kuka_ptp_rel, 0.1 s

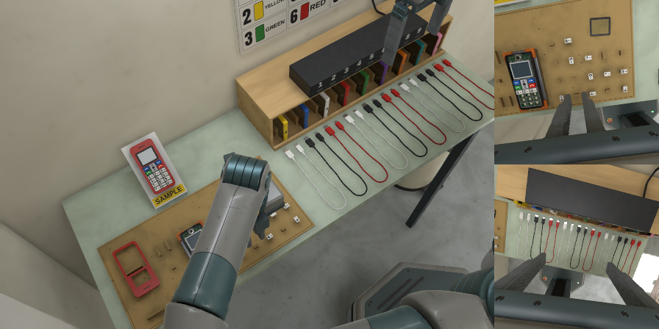R joints 115 29 -86 106 -65 98 -100, 514 -94 276, 0 0 -100, 0 -100 0, 128. L joints 100 73 -101 127 -89 88 49, 455 390 53, 0 1 -100, -9 -100 -1, 22. Torso joints 655. Base. Camera 155 559 904, 46 -27 -85, -60 -80 -7

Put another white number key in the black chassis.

L: PTP_REL {A1 -0.87, A2 -0.55, A3 -0.19, A4 0.63, A5 -0.90, A6 -0.64, A7 1.24}
